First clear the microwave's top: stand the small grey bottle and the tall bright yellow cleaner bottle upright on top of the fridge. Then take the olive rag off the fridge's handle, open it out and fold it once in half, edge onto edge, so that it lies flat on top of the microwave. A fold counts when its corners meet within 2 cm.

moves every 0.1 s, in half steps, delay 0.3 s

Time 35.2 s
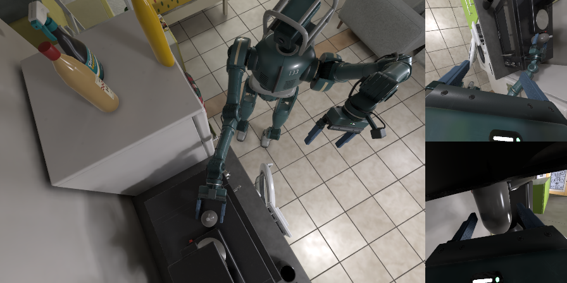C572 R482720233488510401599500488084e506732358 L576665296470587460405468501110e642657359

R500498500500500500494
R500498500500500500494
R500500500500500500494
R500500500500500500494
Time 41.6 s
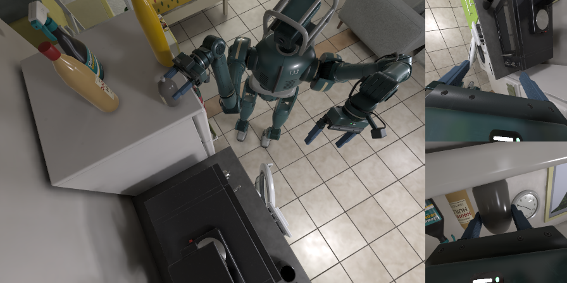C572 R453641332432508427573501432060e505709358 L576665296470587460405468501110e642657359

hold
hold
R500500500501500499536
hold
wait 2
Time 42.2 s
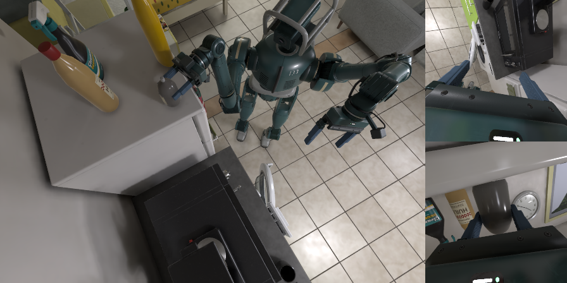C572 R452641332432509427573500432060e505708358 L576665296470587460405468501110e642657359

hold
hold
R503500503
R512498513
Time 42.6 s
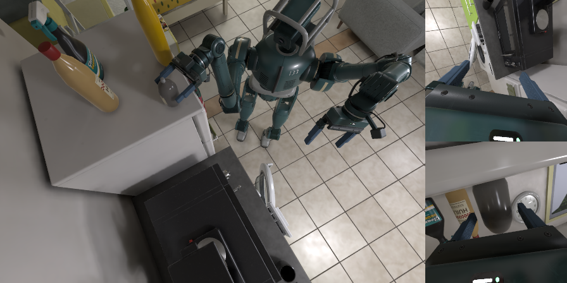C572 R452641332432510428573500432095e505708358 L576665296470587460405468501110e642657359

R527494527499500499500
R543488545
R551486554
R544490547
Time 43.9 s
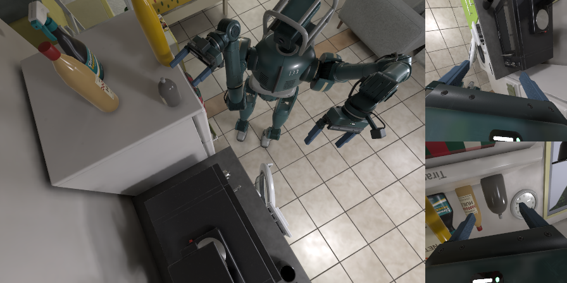C572 R465638345431510428572500431096e511702358 L576665296470587460405468501110e642657359

R527502519532530539494e475530496 L456572520519486531460
R530510519536530540494e480534496 L455576524522484531460
R530518519543530539494e498542494 L454576527525484531467
R532528517546528537494e500548494 L454574530527484530500
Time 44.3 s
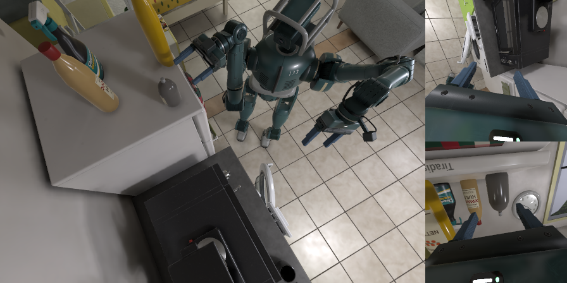C572 R467637347423507437563517424084e508705358 L571672298462585464409458495078e646660357

R535538515547526535494e512556495 L456572529527484527500
R533546516550526533494e509564498 L456570531528482526500e508512491
R532552515551524530494e503566500 L457568533530482524500e511518488
R530556513552522529494e507572505 L458564534530482524500e509520484
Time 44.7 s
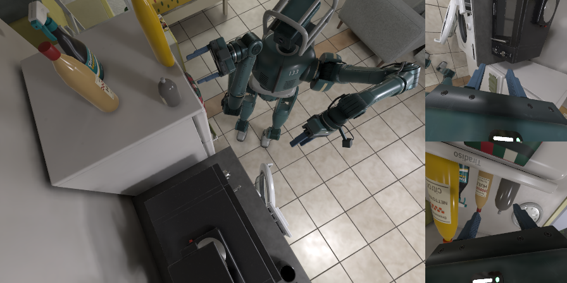C572 R474641351410498456536555424072e506713357 L562688303447581473423441475042e653665354

R532562512554522527494e504576507 L460564533531482523500e505518485
R532566512555522526494e509584513 L460562533531482523500
R529572512557522525494e509588519 L458560534531482523500
R528572510557520525494e496586525 L460558533533482522500
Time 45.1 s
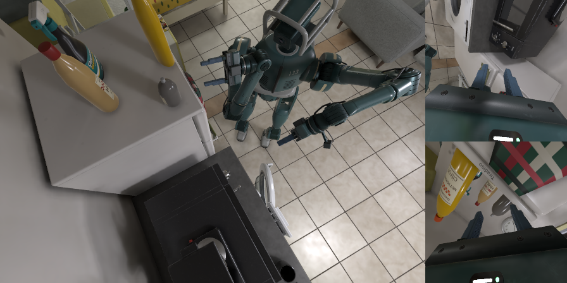C572 R480652354405489470507585447060e508728357 L552703310436575482439436453036e655669352

R525576510555520523494e501592534 L460556533533482522500
R521580508557520522494e507596544 L460556533534482523500
R521580508557520522494e503594551 L460554533534482523500
R519580507557520522494e506596564 L461552532537480523500
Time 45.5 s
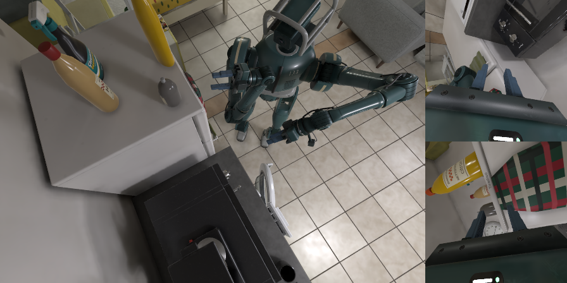C572 R487667357405480478483598486048e508746361 L544716317426566490457441431036e655671349

R515582508558520520500e499592571 L458550532538480525500
R512582508557520522500 L460548530537482526500
R508582506557520522500 L460550527540482526500
R502582506557520522500 L459548526542482529500
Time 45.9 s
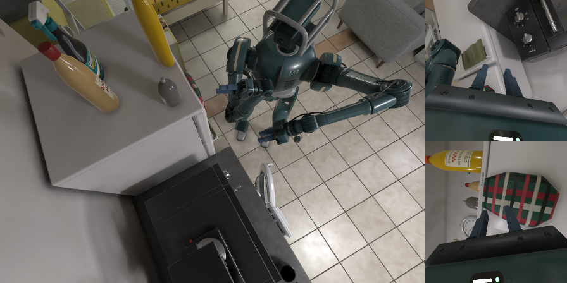C572 R492684359406472482467590530036e509767372 L535728324417555495477457413036e650674344

R500580506558520520500 L459546526543482531500
R497580508558520520500e456544589 L457544524545482532500
R491578508557520522500 L458544522546482531500
R485576508555522523500 L459544517548484533500
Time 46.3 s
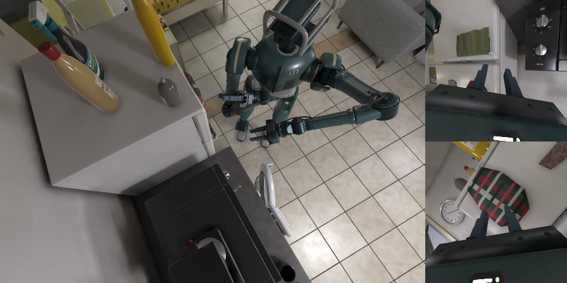C572 R493702361409464481461562568036e504783390 L526738330408539497496482402036e645685335

R484574509555522523500 L459542517549486534500
R480574510557522522500 L461544516550486536500e477662499
R475574511555522520500 L459544517550486536500
R472572514555522520500 L461544516550488536500
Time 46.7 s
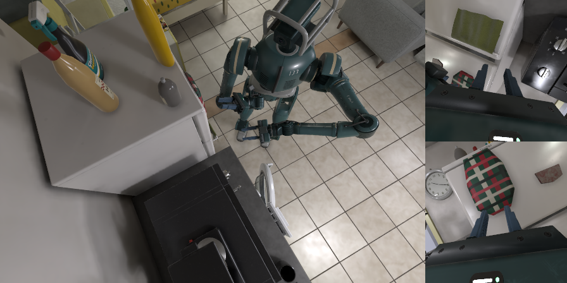C572 R492719362412457478467521592036e494791410 L517747335402518494509517402036e640711326

R472574514557522522500e472494592 L462546515552488537500
R471574515555522520500e485492591 L462548515550488538500e462646569
R471576518555522520500 L464548516549490537500
R473578521555522520500 L465548518546490537500
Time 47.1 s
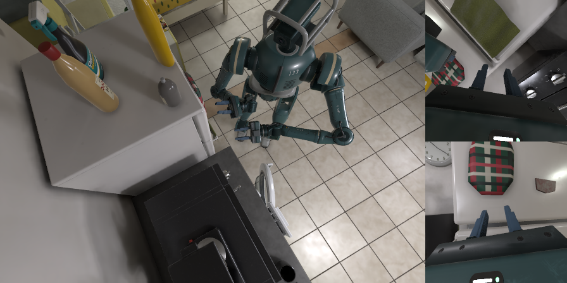C572 R487735365416454473482476595036e485792430 L508756338401495487508554416036e635745328

R476582521555522520500 L466548516543490534500
R477586523558522520500 L469548517542490532500
R479590524558520520500 L471548518540490534500
R482594524557520522500 L472550520538488531500e436536557
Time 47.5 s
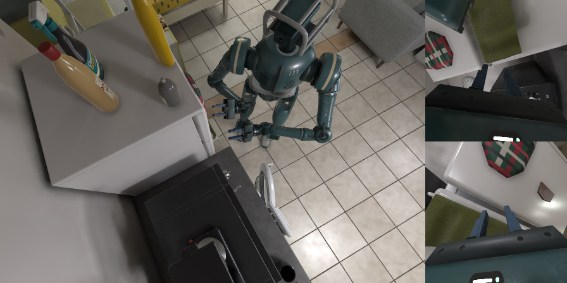C572 R480751369418453466503438578036e481789448 L501766341407475474495581442036e626772343

R486592523553518520500 L475548520535488528500
R490574519543514515500 L481538517527490521500
R495552515531510510500 L488526513517494517500
R498526507515504505500 L494512505
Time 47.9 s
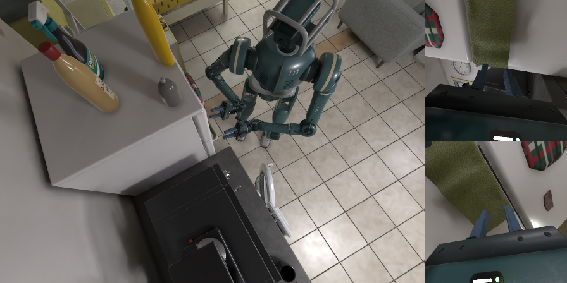C572 R476770375420456459525413544036e478784459 L494776345417464458477591466036e613783356

L499504501
L500500500501500499500
R500500500 L500500500
Re495500494
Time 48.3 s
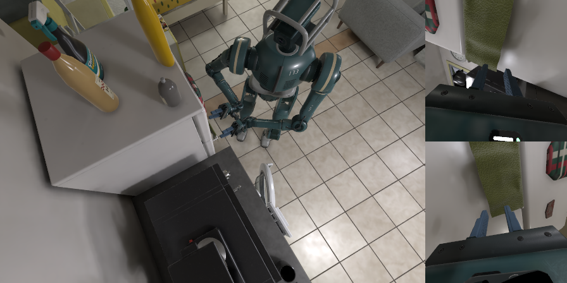C572 R475782378421460454535409520036e479782464 L491782347424460449467592478036e605786364

hold
hold
hold
hold
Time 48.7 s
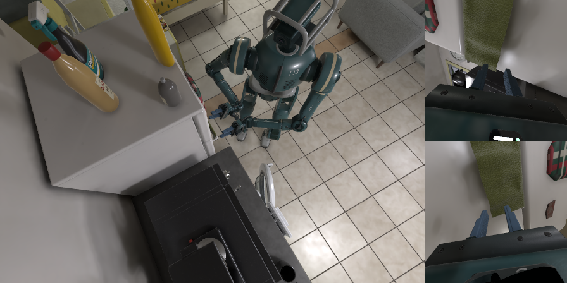C572 R475782378421460454535408520036e478782463 L491782348423461449468592479036e606786364

L499500499
L497502497
hold
L500500500
hold
